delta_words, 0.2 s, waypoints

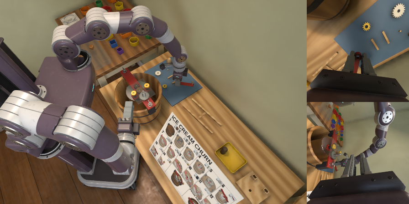R -145 691 399, 4 0 100, 0 -100 0, 17. L 69 972 710, -1 100 -1, 24 1 97, 23. Base. Camera 1078, -6 86 51, 100 8 0

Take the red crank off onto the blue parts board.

R right 0 tipaway 0 L right 11 down 28 away 13 tipaway 1 ccw 2 tipright 1 close 22 B500500500
